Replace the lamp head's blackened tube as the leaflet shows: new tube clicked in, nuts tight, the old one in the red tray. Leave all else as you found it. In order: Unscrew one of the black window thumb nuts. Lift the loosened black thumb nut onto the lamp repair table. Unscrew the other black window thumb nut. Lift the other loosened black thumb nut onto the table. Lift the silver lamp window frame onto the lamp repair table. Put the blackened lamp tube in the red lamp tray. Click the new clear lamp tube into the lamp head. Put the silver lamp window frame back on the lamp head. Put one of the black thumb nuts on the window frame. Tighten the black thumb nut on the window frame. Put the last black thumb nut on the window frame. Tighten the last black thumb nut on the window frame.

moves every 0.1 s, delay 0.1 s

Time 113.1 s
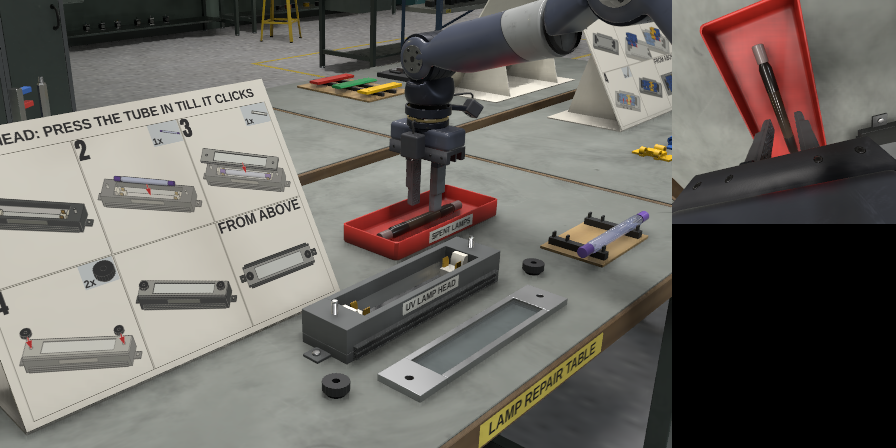C522 R538603534500600500570500429032e588514473

R527484491
R534494489
R538499489
R538500489
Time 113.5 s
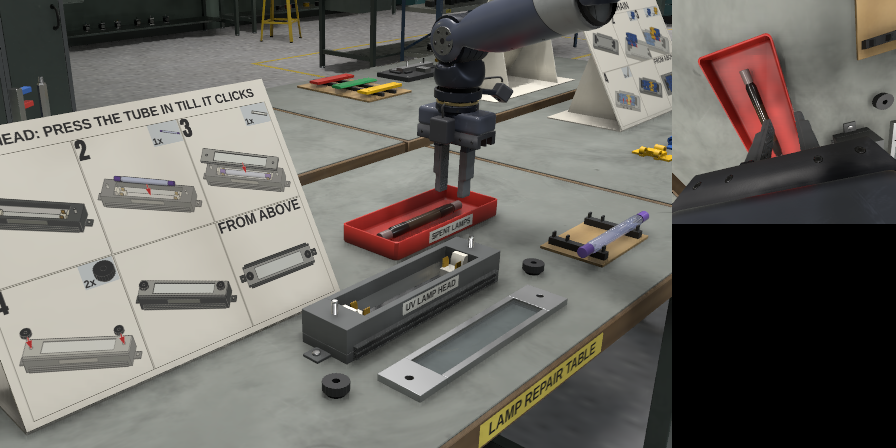C522 R552599530500600500570500429032e596503468

R537500489
R536500489
R536499489
R536499489
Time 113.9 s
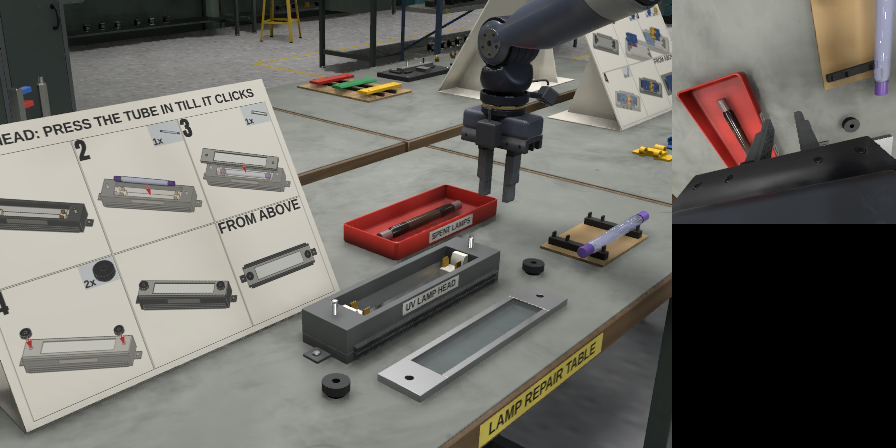C522 R567600525500600500570500429032e604495464

R537499489
R537500489
R536499489
R536499489
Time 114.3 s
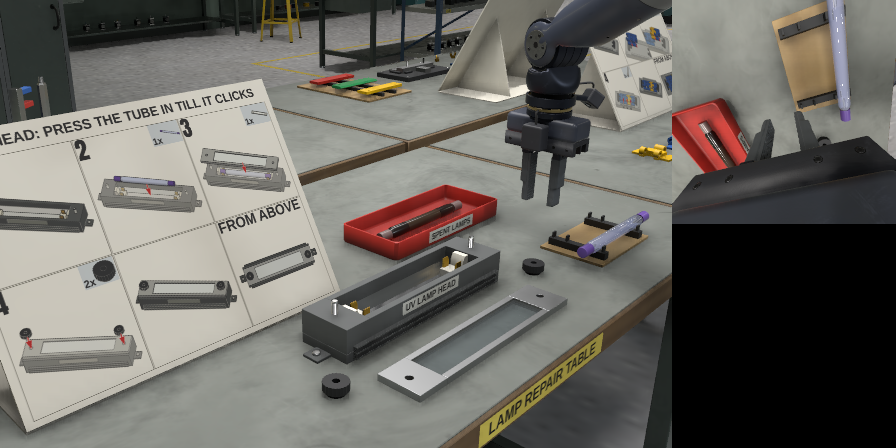C522 R583600520500600500570500429032e612490460

R536499489
R536499489
R534499490
R530501491
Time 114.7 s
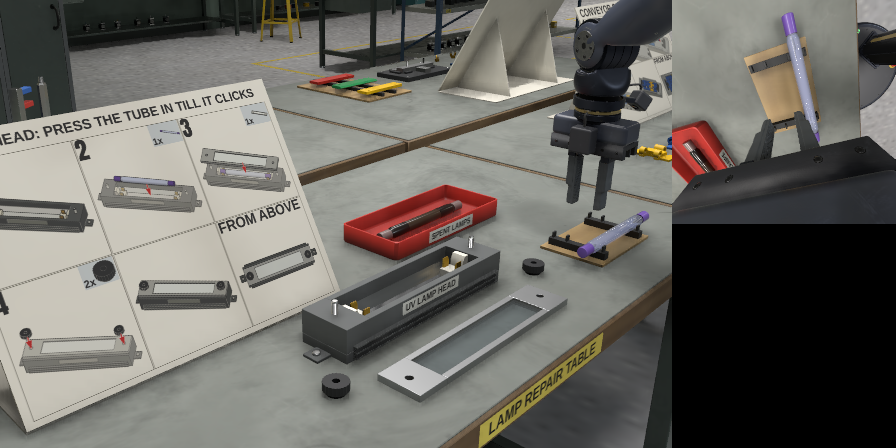C522 R598599516500600500570500429032e620485455

R523507493
R515514495
R508518497
R503518499
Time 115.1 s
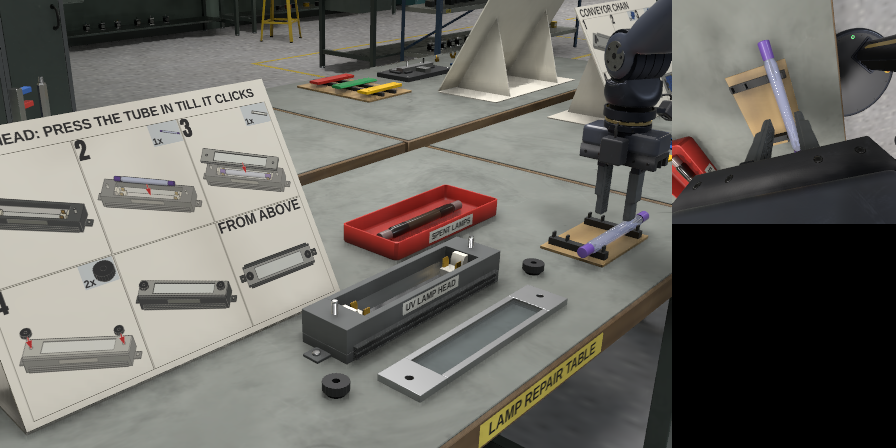C522 R605605513500600500570500429032e622486457

R500516500
R500514500
R500510500
R500507500
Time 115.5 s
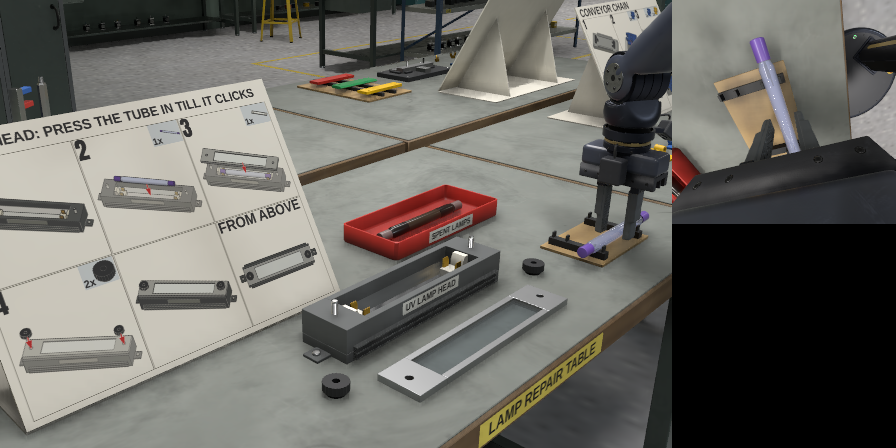C522 R605611514500600500570500429032e621488461

hold
hold
hold
hold
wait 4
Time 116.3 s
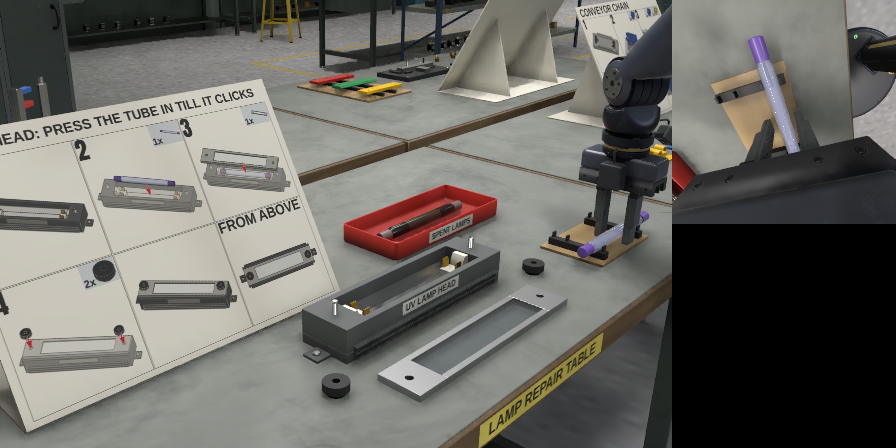C522 R605612514500600500570500429032e621488461

hold
R500500499500500500494
R501501499
R501501499500500500495
R500500499500500500495
R500499499500500500495
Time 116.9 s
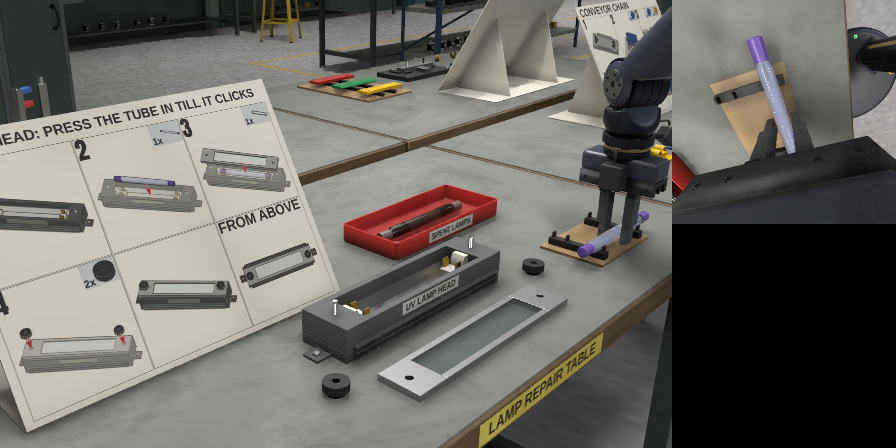C522 R606612513500600500570500429021e621489461

R500499499500500500495
R500500499500500500495
hold
R500500500500500500495
hold
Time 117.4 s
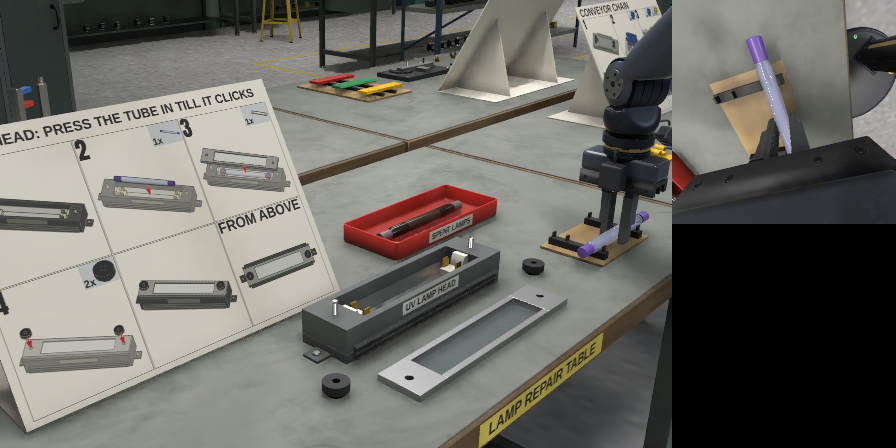C522 R606612513500600500570500429017e621488461

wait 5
R500495499
R500489499
R500483499
R500480499
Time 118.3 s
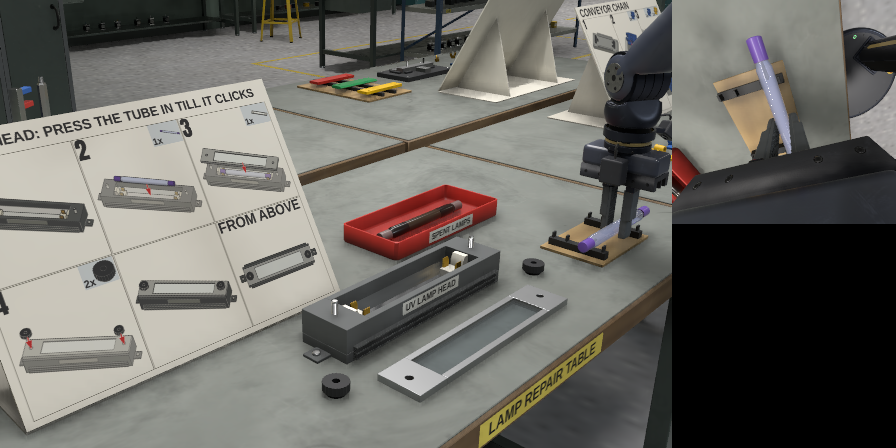C522 R606608513500600500570500429017e622487459

R499475500
R497473499
R489475493
R480482486
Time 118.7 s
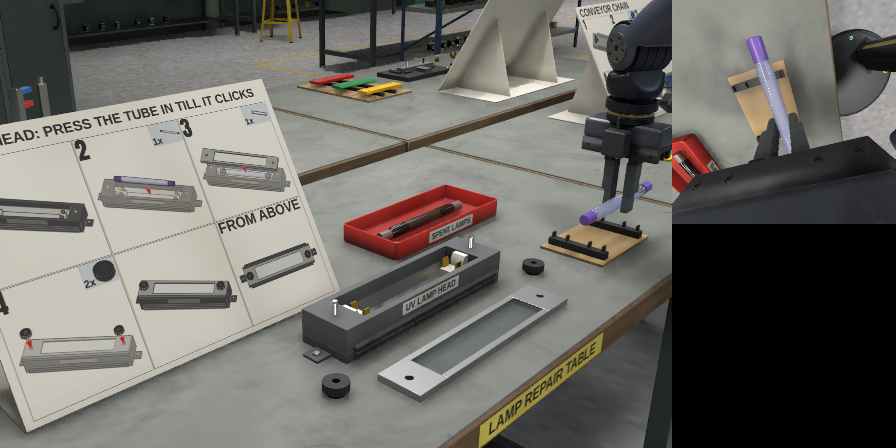C522 R603597512500600500570500429017e623483451

R473489482
R469496481
R468499481
R468500481
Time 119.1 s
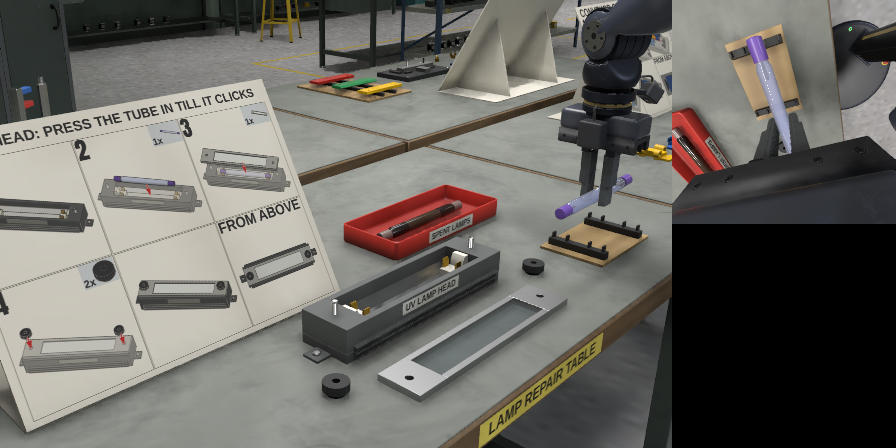C522 R591594505500600500570500429017e619481446

R467499481
R467499480
R467499479
R467500479
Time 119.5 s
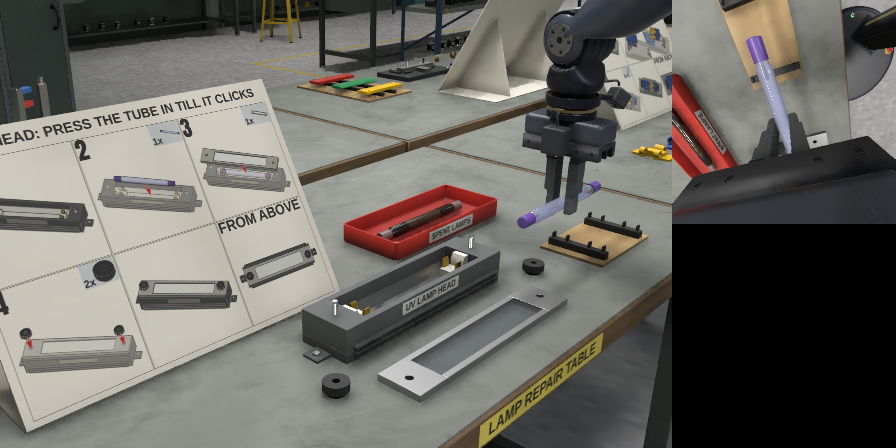C522 R576594496500600500570500429017e614481443

R467500480
R468500481
R468500481
R467500481
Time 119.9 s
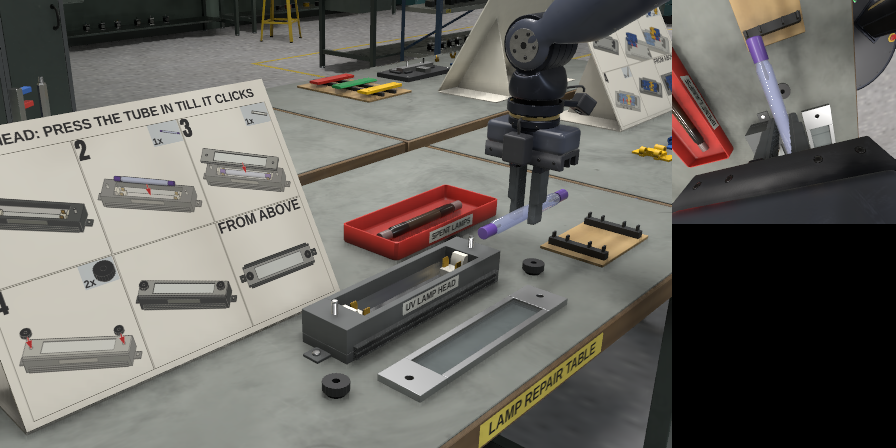C522 R562594488500600500570500429017e607482441

R466499481
R467499481
R467500480
R468500481
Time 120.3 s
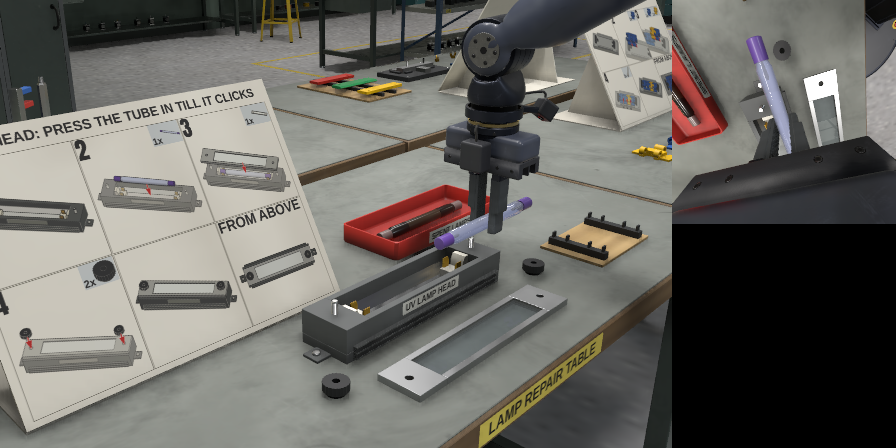C522 R547595480500600500570500429017e600485440

R468499481
R469500482
R471500483
R473500484
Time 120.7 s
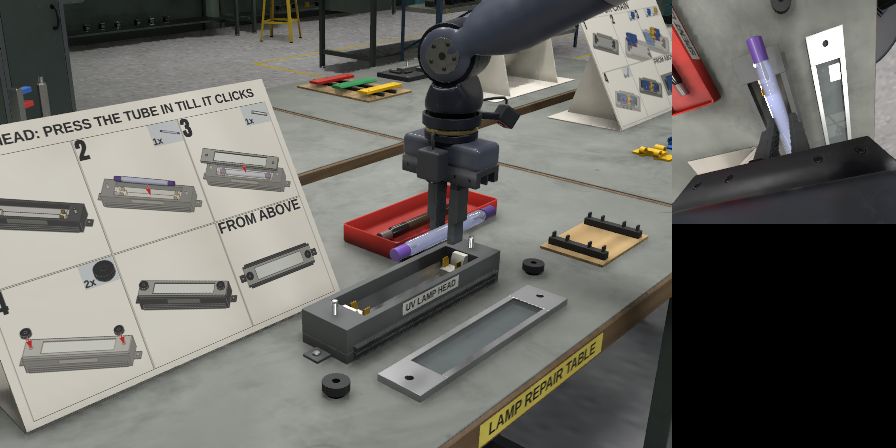C522 R533595473500600500570500429017e593488438

R477502486
R482507489
R488512493
R495515496
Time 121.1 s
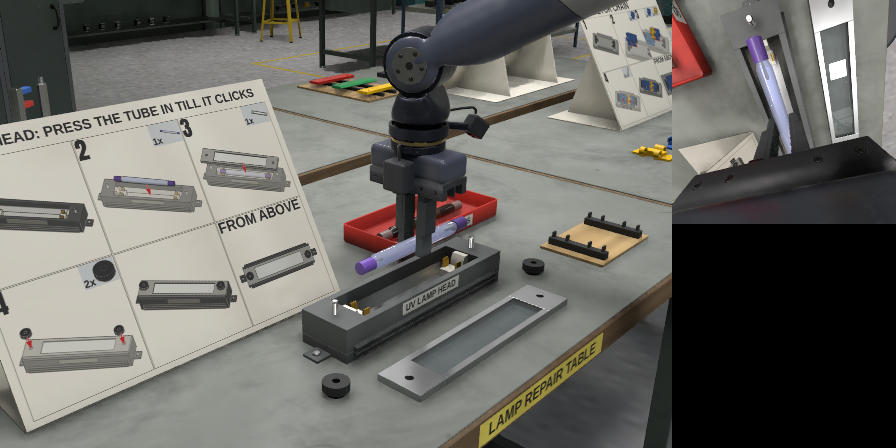C522 R525598468500600500570500429017e587491437

R499515498
R501513499
R501509500
R501506500
